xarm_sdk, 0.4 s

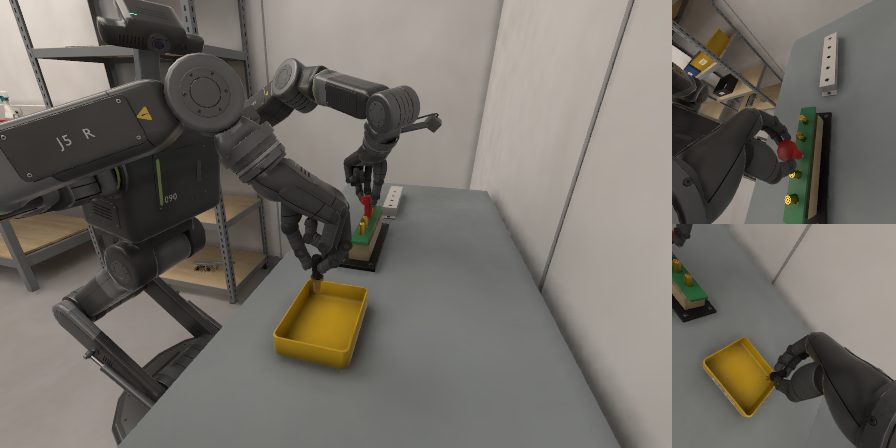R 572 -232 144, 0 0 -100, 90 43 -1, 4, tips 15 36 124, 24 56 125, 6 55 125, -10 43 56, -22 42 51. L 550 103 120, 0 0 -100, 66 -75 0, 27, tips 15 -26 124, 23 -69 125, 6 -69 125, -10 -43 56, -22 -42 51. Base. Camera 726 -554 351, -33 85 -40, 93 36 0
right.set_servo_cartesian([571.9, -231.6, 143.5, -179.7, 0.1, 115.6])
right.set_gripper_position(39)
right.move_thumb(15.3, 36.1, 123.9)
right.move_index(23.5, 56.1, 124.9)
right.move_middle(6.2, 55.0, 125.4)
right.move_ring(-9.9, 43.2, 55.7)
right.move_little(-21.9, 42.2, 51.1)
left.set_servo_cartesian([550.0, 102.5, 119.5, 179.8, 0.1, 41.1])
left.set_gripper_position(243)
left.move_thumb(14.8, -26.4, 124.1)
left.move_index(23.4, -68.8, 124.7)
left.move_middle(6.1, -68.9, 125.2)
left.move_ring(-10.3, -43.0, 56.2)
left.move_little(-22.2, -41.8, 51.4)
base.move(0.0, 0.0, 0.0)

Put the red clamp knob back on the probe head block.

right.set_servo_cartesian([572.1, -231.8, 143.5, -179.7, 0.1, 115.6])
right.set_gripper_position(0)
right.move_thumb(16.4, 46.3, 120.8)
right.move_index(22.2, 50.1, 122.9)
right.move_middle(5.5, 49.4, 123.5)
right.move_ring(-10.0, 43.5, 55.6)
right.move_little(-21.3, 41.5, 51.7)
left.set_servo_cartesian([549.1, 103.4, 114.3, 179.9, 0.3, 21.5])
left.set_gripper_position(104)
left.move_thumb(21.7, -74.6, 97.3)
left.move_index(20.4, -42.8, 114.7)
left.move_middle(5.2, -42.9, 113.2)
left.move_ring(-10.6, -42.5, 55.7)
left.move_little(-21.9, -41.7, 51.8)
